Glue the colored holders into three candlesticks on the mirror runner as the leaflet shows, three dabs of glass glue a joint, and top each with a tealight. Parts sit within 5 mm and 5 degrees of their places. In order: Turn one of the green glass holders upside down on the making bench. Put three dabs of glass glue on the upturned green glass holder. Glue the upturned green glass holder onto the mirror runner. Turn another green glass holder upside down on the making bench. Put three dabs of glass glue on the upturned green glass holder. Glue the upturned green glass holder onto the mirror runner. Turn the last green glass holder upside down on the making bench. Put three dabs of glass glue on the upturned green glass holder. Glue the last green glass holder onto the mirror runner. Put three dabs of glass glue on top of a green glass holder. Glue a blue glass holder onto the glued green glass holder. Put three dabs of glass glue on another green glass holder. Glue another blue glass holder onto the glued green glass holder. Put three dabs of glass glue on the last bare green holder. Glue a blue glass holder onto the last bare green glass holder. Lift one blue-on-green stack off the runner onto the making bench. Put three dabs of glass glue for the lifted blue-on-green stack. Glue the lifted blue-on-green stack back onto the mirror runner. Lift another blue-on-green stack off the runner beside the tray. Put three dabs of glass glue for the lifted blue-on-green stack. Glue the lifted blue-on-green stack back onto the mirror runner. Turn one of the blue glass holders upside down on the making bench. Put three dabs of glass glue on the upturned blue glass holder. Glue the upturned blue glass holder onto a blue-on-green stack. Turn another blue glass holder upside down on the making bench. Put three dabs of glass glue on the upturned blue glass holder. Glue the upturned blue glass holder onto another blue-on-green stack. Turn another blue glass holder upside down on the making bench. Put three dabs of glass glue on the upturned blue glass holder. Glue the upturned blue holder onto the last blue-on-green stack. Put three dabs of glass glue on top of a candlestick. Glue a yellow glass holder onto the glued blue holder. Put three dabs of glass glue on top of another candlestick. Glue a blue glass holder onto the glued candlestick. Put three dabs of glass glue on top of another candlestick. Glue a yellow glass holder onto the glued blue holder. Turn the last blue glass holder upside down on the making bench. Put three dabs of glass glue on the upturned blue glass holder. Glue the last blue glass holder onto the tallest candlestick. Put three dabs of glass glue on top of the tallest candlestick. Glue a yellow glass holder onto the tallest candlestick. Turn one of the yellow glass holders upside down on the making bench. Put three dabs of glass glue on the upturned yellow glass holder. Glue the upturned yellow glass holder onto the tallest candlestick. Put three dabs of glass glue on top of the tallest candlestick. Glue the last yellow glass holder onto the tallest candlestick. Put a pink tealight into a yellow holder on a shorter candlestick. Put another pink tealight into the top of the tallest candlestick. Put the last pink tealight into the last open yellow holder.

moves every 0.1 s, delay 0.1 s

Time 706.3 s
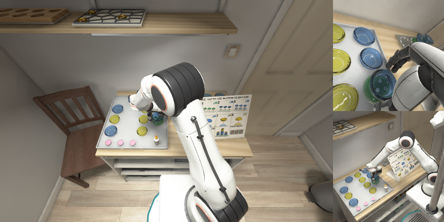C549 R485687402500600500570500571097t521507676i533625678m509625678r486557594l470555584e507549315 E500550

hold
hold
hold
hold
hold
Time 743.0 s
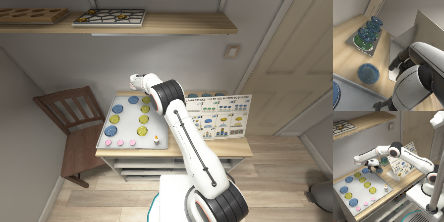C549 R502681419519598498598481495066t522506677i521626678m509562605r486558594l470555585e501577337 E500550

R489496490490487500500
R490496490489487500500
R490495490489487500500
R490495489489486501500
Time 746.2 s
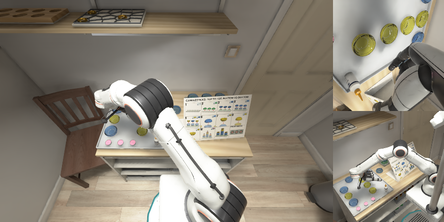C549 R474667375581548466500558581066t522506677i521626678m509562605r486558594l470555585e490558313 E500550

R499499495497496500500
R500499497
hold
hold
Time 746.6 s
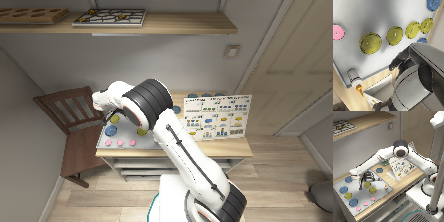C549 R473667373583546469494562578066t522506677i521626678m509562605r486558594l470555585e490557312 E500550

hold
Ri501502500m500500501
Rt499495501i503507501m499501517
Rt499487500i507510501m498516545
Rt500484499i508517499m499556565
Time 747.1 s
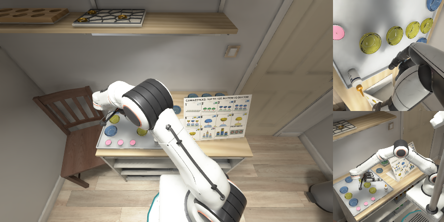C549 R473667373583546469494562578072t521503677i523632679m508561617r486558594l470555585e490557312 E500550

Rt500484498i508511500m501575552
Rm502560523
Rt500496499i503504499m502531502
Rm501516499
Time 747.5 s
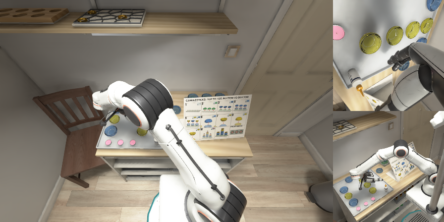C549 R473667373583546469494562578135t521484675i533645678m509637679r486558594l470555585e490558312 E500550

hold
R501499499499500500500t500508502i500494501m500494501
R501499498498498499500t500513501i500488501m500488500
R500499496497496499500t500515501i500486501m500488500
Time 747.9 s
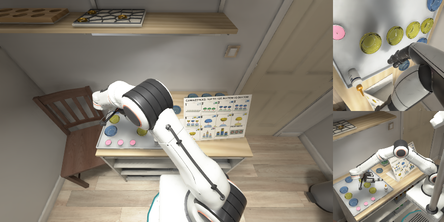C549 R473667373583546469494563577133t521489676i533643678m509643678r486558594l470555585e490558312 E500550

R498498493496493499500t500511500i500489500m500489500
R497497491494491498500t500511500i500489500m500488500
R497498489491488498500t500512500i500490500m500488500
R497498488490487498500t500511500i500489500m500488500
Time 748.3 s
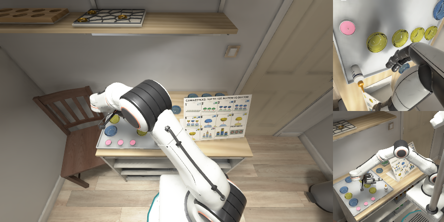C549 R472666370588541475487569571100t521506677i533627678m509627678r486558594l470555585e489557311 E500550

R497497487490486497500t500510500i500489500m500488500
R496497487490486497500t500510500i500489500m500488500
R496498487490487498500t500509500i500496500m500495500
R497498487490487498500t500502500i500495500m500496500
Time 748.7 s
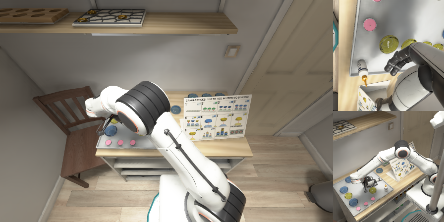C549 R470665366593534490477580555072t521519677i533613678m509612678r486558594l470555585e488556307 E500550

R498498488491487497500t500502500
R497498488491487497500i500498500r500500499
R497498488490487497500t500507499i500497499m500496499r500500497l500501498
R497499488490487497500t500501500i500499500m500499500r500499500l500501500
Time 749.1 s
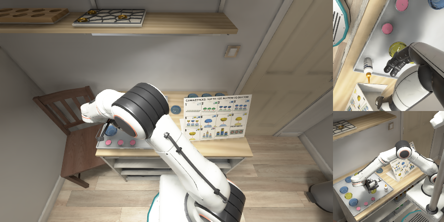C549 R469665362595529505471588537066t521522677i533610678m509610678r486558593l470555585e487554304 E500550

R498500489491487497500m500501500l500500501
R499500489491487496500i500501500r500500502
R498500488491486496500
R498500488491486497500
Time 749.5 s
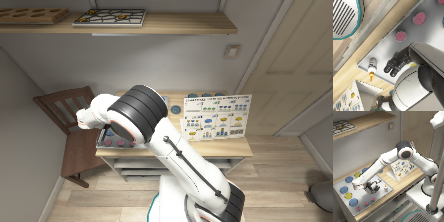C549 R467664358594526521471594517064t521523677i533609678m509610678r486557594l470556585e487553301 E500550

R499500489490487496500
R499499489490487496500
R499500489491487496500
R499501489491487496500
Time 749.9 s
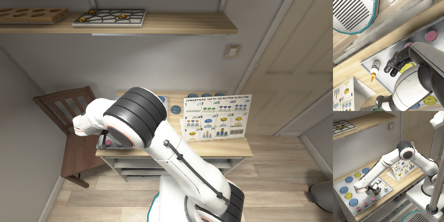C549 R466665354590524537475597497065t521523677i533609678m509610678r486557594l470556585e486552298 E500550

R500502490491487495500
R500503489491487495500
R500502490491487495500
R500502490491487495500
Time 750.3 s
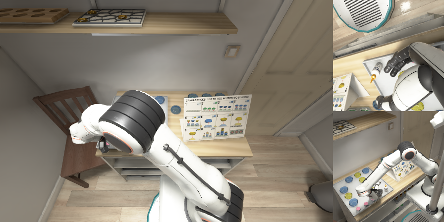C549 R464666350582524552484597480065t521523677i533609678m509610678r486557594l470556585e485551294 E500550

R501503490491487495500
R501503491491487495500
R501503491491487494500
R501503491492487494500
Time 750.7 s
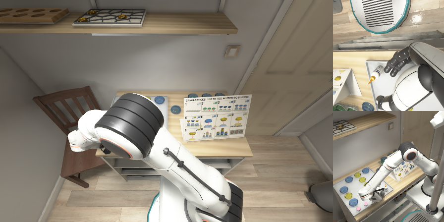C549 R464668347572526565498594465065t521523677i533609678m509610678r486557594l470556585e485550292 E500550

R502504490492487493500
R503503491492487493500
R503503491491487493500
R503504491492488493500
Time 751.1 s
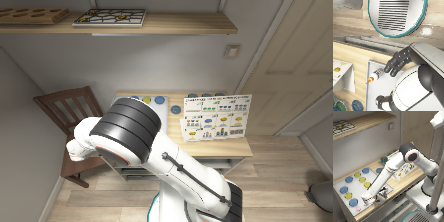C549 R464669344560528575517588455065t521523677i533609678m509610678r486557594l470556585e484550289 E500550

R503505492492488493500
R504505492492488492500
R505505493492488491500
R506505493493488491500
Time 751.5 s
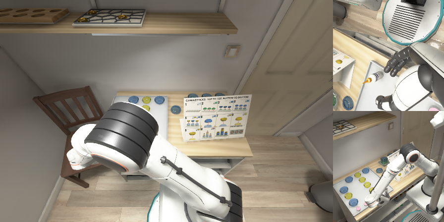C549 R464672340548531582536578449065t521523677i533609678m509610678r486557594l470556585e483551286 E500550

R507506494493488491500
R507506495493488490500
R508506496493489490500
R509506496493489490500
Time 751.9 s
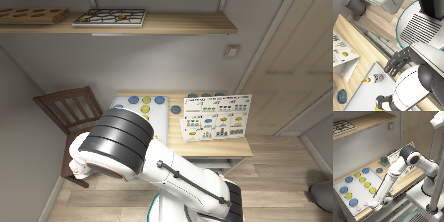C549 R466675338537534586556566450065t521523677i533609678m509610678r486557594l470556585e481552284 E500550

R510506497494489489500
R511506498495490488500
R512506499495490487500
R512506499495490487500
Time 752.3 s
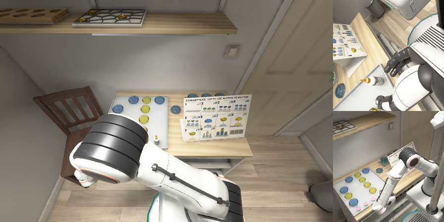C549 R470678337528537588574550455065t521523677i533609678m509610678r486557594l470556585e478554283 E500550

R513505500496490487500
R513505501496490487500
R514504502497491486500
R515503503498492486500
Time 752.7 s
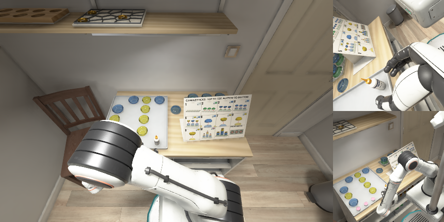C549 R475681338522538590589530465065t521523677i533609678m509610678r486557594l470556585e475557281 E500550

R514503504498491486500
R514503504498492486500
R512503504499493487500
R510502504499494489500
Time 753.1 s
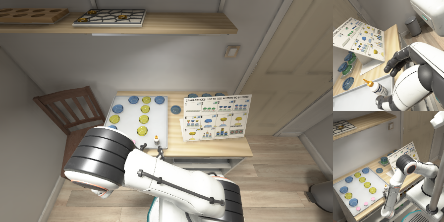C549 R480682339518537591597509477065t521523677i533609678m509610678r486557594l470556585e471562281 E500550

R507501502500496493500
R505500501500498496500
R503500500
hold
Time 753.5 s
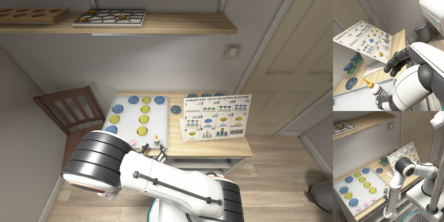C549 R483683340517536592598499482065t521523677i533609678m509610678r486557594l470556585e468565281 E500550

hold
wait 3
R501500501
hold
hold
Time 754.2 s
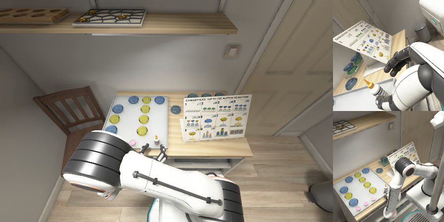C549 R483683341517536592598499482065t521523677i533609678m509610678r486557594l470556585e468565281 E500550

hold
R501501502
R502503505
R503506509
R503507511
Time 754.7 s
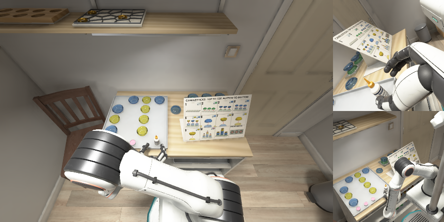C549 R483684342517536592598499482065t521523677i533609678m509610678r486557594l470556585e468566282 E500550

R503508512
R503508513
R503508513
R503507512
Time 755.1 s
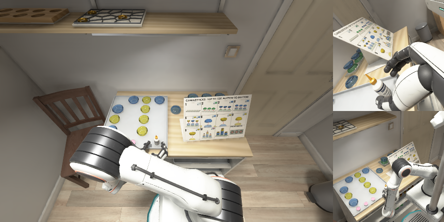C549 R484688348517536592598499482065t521523677i533609678m509610678r486557594l470556585e467569286 E500550

R503506511501499501500
R503506511
R503505510500500500500
R502503508
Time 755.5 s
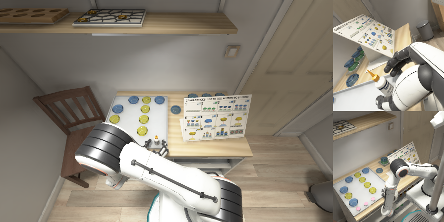C549 R485691353516535592598500483065t521523677i533609678m509610678r486557594l470556585e466572290 E500550

R502502505
R501501503
hold
hold
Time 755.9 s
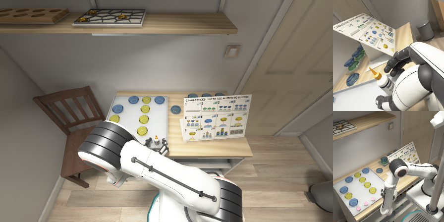C549 R485692355517536592598500482065t521523677i533609678m509610678r486557594l470556585e466573292 E500550

hold
Rt500506500i500495500m500495500
hold
Rm500495500
Rt500504500i500496500m500495500
Rt500504500i500496500m500495500
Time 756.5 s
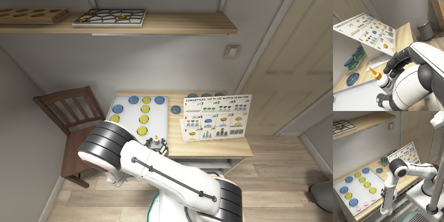C549 R485692355517536592598500482055t521529677i533604678m509605678r486557594l470556585e466573292 E500550

Rt500504500i500496500m500495500
Rt500505500i500496500m500495500
Rt500505500i500496500m500495500
Rt500505500i500496500m500495500
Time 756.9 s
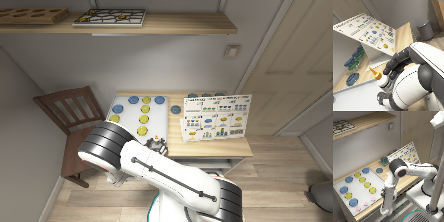C549 R485692355517536592598500482044t521533677i533599678m509598678r486557594l470556585e466573292 E500550

Rt500505500i500496500m500495500
Rt500505500i500496500m500495500
Rt500505500i500496500m500495500
Rt500501500i500496500m500495500
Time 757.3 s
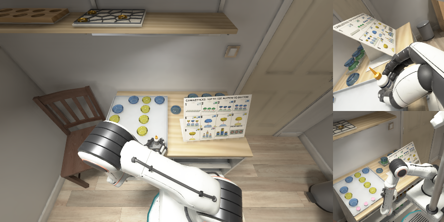C549 R485692355517536592598500482032t522539677i533594678m509592678r486557594l470556585e466573292 E500550

Ri500496500m500500499
Ri500496500m500501499
Ri500495500
Rt500505499i500499500m500498500r500500499l500500499
